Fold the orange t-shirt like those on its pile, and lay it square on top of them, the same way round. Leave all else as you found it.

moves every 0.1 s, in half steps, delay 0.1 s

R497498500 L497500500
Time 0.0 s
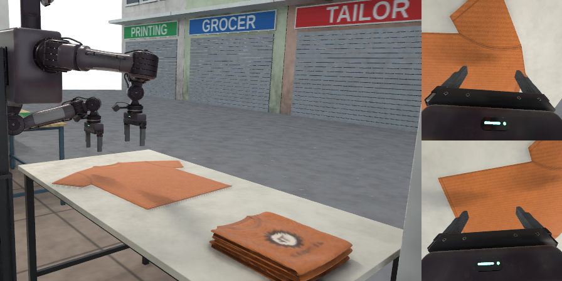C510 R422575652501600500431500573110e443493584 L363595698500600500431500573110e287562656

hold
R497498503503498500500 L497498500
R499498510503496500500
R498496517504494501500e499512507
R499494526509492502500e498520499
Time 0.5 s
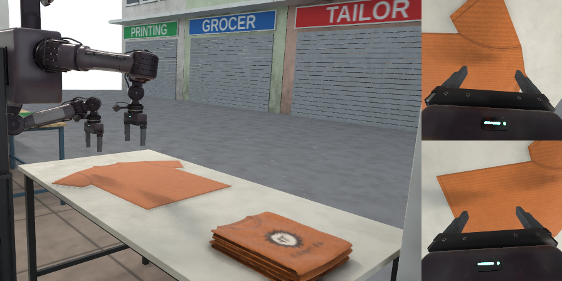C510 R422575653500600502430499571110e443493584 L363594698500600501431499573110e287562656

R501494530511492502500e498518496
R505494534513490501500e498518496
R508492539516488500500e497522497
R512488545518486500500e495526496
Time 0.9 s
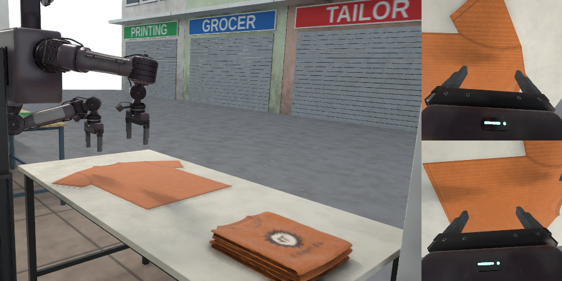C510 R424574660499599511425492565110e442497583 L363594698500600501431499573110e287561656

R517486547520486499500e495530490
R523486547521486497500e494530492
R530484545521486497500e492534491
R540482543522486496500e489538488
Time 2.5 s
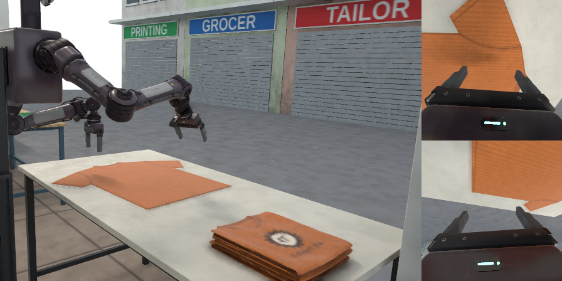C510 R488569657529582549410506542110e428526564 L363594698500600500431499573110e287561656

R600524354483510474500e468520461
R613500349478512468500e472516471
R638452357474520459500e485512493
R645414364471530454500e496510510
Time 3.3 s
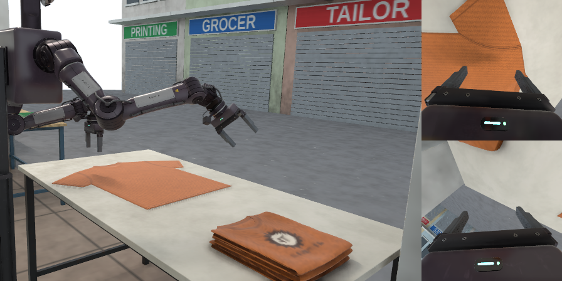C510 R537553592572570500442560555110e420532558 L363595699500600500431499573110e287561656

R501472355480538511500e504506517
R481488369486534519500e504504514
R464502389492530525500e504502514
R453512408496524529500e504502514
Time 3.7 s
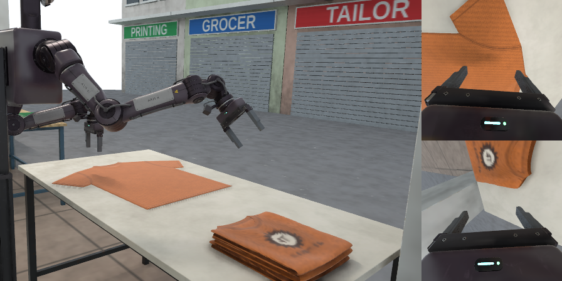C510 R537549561560576473449561561110e421535562 L363594698500600501431499573110e287562656

R448518428501520530500e504502514
R448520444506516529500e505500512
R448522460508512528500e506498511
R451522474510508525500e505500510
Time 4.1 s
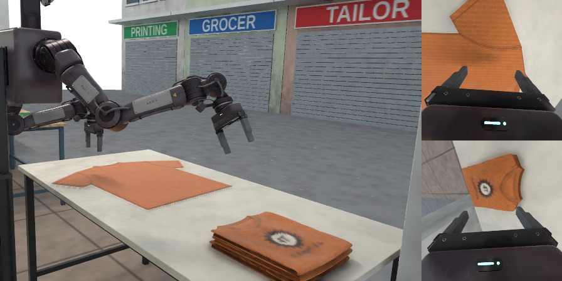C510 R526555545537588469446548569110e421536565 L363594698500600501431499573110e287561656

R458518482511506520500
R464514487508504518500
R471510493507504514500
R479506497506502508500
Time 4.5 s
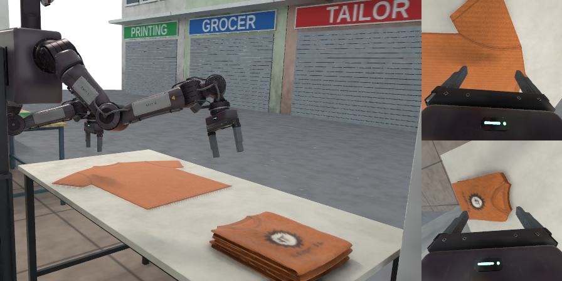C510 R518559541522594475442533574110e421536566 L363594698500600501431499573110e287562656

R487502499503500505500
hold
hold
hold
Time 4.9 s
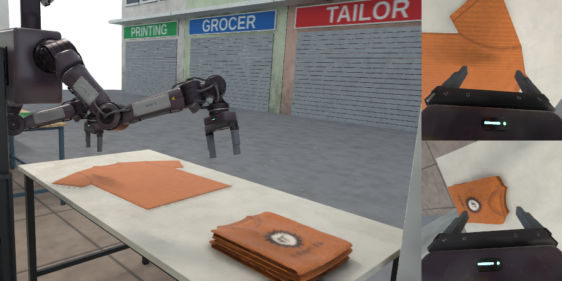C510 R516560541518595477441530575110e421536567 L363594698500600501431499573110e287562656

hold
R494496500
R494494500
R494496500
hold
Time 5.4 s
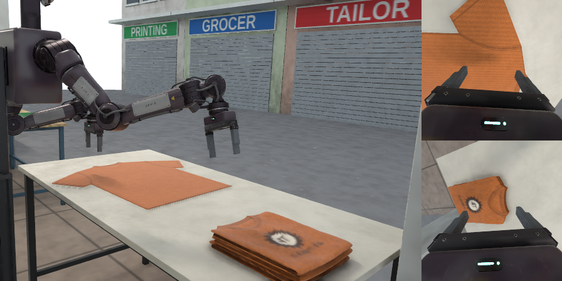C510 R516560541519595477441530575110e421536567 L363594698500600501431499573110e287562656

hold
hold
R490498505500496500500 L492502493
R484500512502492501497 L488502487500500500497
R480504514500488503500 L485504484
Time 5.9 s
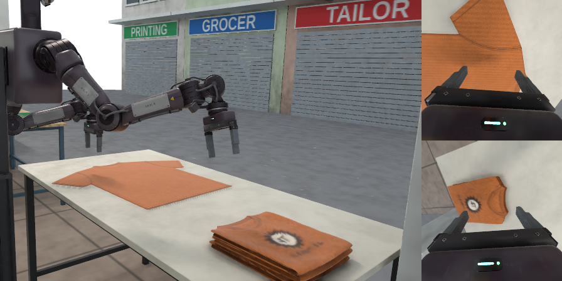C510 R515560542519596477440530574110e421537567 L362595697500600501431499573110e287562656

R480504514499488502495 L483506483500500500495
R478506516500488503500 L482504481500500500505
R477506517500486503497 L479504482498500499490
R476508522500484503500 L479506479498500499497
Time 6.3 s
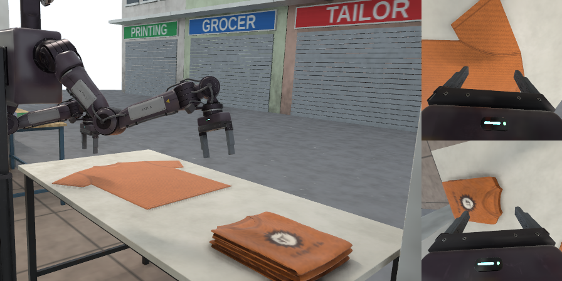C510 R511561545519596479432528568102e418541569 L359596694500600501431499573099e282561654

R475510523500484503500 L476508476500500500500
R473510522500484503500e479520509 L476506476
R472510523500482503495 L476506476
R472512523502482504500 L474506475
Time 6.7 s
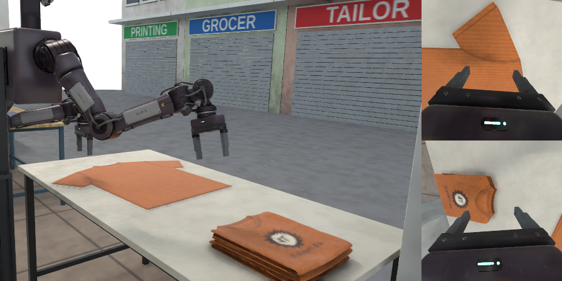C510 R506564549519596481425527560102e414545572 L355597689500600500431500573099e275559652

R472514523502482504497 L473506474500500500492
R471516525499480504500 L473506474
R466518526499480504497 L473508474500502500489
R466518526500480503500 L474508472500506500500
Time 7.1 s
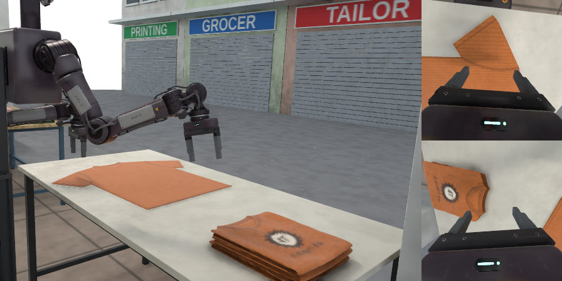C510 R501567555519597484416524548094e409550576 L349599684500600501431499573102e267557652

R468518528502480504497 L474508472500510500491
R468520528500480506500 L475508473498514499500
R466522526499478504496 L474508475498518499497
R466524526500478503500 L474510475500518500500
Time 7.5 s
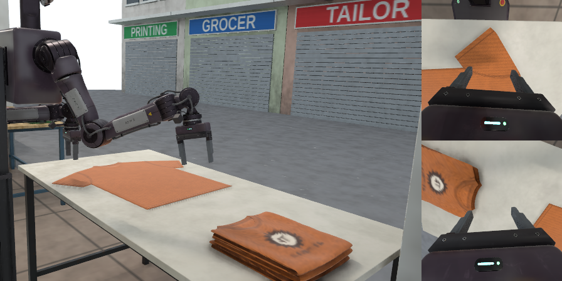C510 R493573562518598488408521533084e403554581 L344601677500600500438500578085e259554652

R465524528502478504497 L474510475500520500496
R464522529500476506500 L476510476500522500500
R465522531500476506497 L477510477500522500497
R465526531500478506500 L479510479500522500500
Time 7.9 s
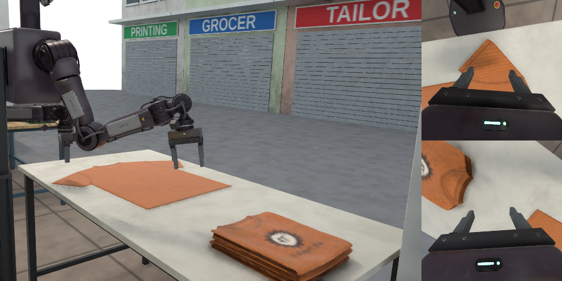C510 R486578568517598491403518515078e396557586 L338603672500600501451499587078e252550655

R464526529500478506496 L479510479500524500497
R464524529500476503500 L480510480500526500500
R464524529500478503497 L482508481500526500496
R464526529500478506500 L483508486498526499500
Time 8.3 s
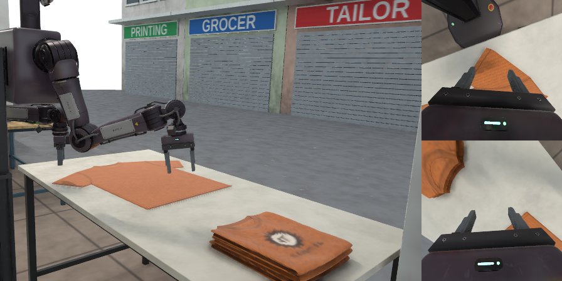C510 R480583574515599494401515500074e389560590 L335605668500600501466499594075e247548660

R466526526500476506497 L486508488498528499497
R468526528502478504500 L491510492500528500500
R467526529502478504496 L497510497500528500497
R465526528500478506500 L497510500500528500500
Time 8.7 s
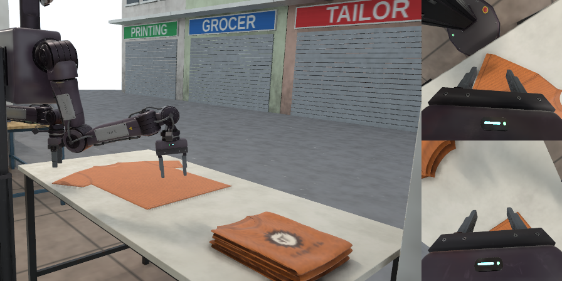C510 R472590581512599497402511481064e383561594 L332608665500600501490499599065e245547664

R465528528499478504497 L496510502500528500497
R465528528500478503500 L497510500500528500500
R465526528502478504497 L498508499500528500497
R466526526500480506500 L498506499500528500500
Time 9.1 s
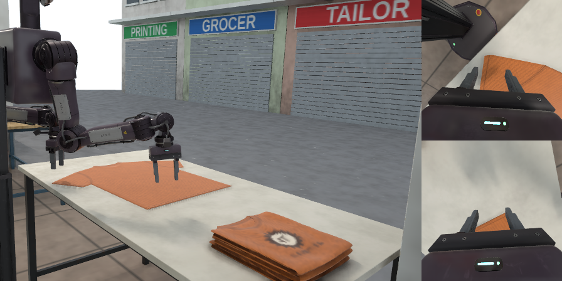C510 R466596587509600498406508467061e376562597 L332610665500600501509499600062e246548664

R469526526499480504500 L498508499500528500497
R469526523500480503500 L498508499500528500500
R471524525502482504495 L497508500500526500500
R472524523502482504500 L497506500500524500500
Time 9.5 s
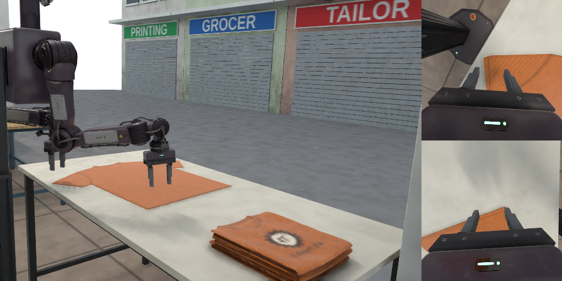C510 R458603593506600500413505451053e370562597 L332612665500600500533500595056e247549665

R473522522500482503500 L497506500500524500495
R474522520500484503500 L498506499500524500500
R476522519500484503495 L498506499500522500500
R477522520500484503500 L498506499500522500500
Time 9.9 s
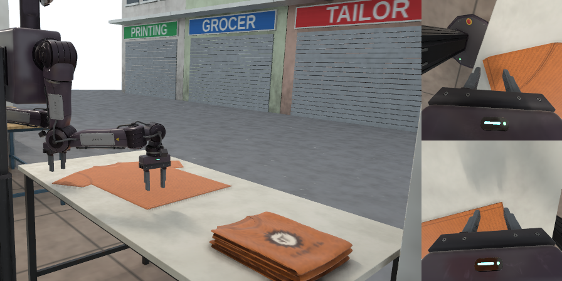C510 R453608598503600500420503440048e366562597 L332613665500600500549500587051e248549666

R477522517500486503500 L500506500500520500496
R478518516500486503500 L498504499500518500500
R481516515500486503497 L498504499498518499500
R483514514500488503507 L498506499498516499500
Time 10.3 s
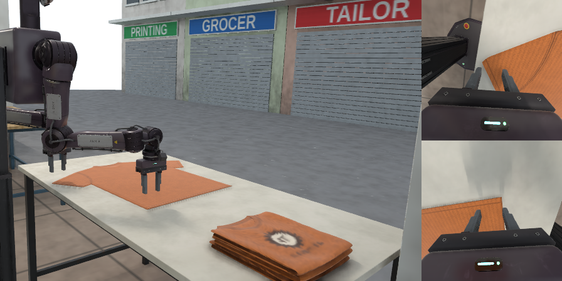C510 R448613602501600501428501431045e363562595 L332614665500600500562500578047e249550667

R484512512502490501500 L498504499500512500500
hold
L498500499500502500503
R498498499
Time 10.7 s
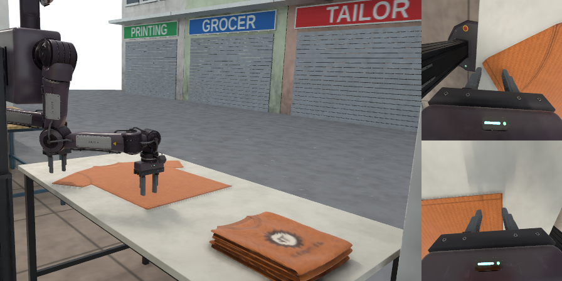C510 R446615605500600501432501427045e361562594 L332615665500600500568500574047e249550667

hold
hold
L498500499501500498496
hold
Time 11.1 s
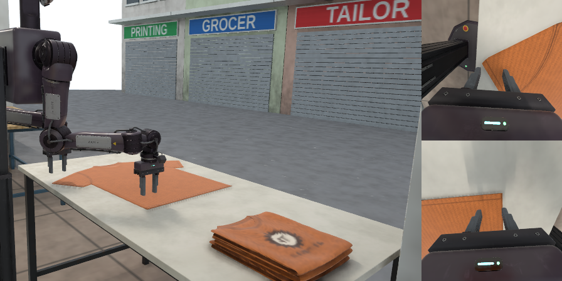C510 R446615605500600501432501427045e361562595 L332615665500600500568500573050e249550667

hold
L498498499500500500506
hold
hold
